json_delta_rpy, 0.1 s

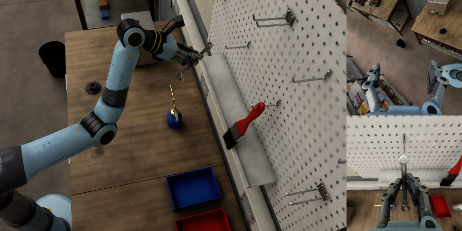R 655 -489 671, 59 -61 -53, -70 -71 3, 13. L 256 496 815, 60 23 -77, -20 -89 -42, 104. Camera 53 -756 1344, 47 26 -84, 53 -84 4

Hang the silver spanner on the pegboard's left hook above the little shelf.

{"right": {"position": {"x": 2.5, "y": -2.9, "z": 4.6}, "rotation": {"roll": 1.9, "pitch": 2.0, "yaw": 0.1}, "grip": 0.00}}
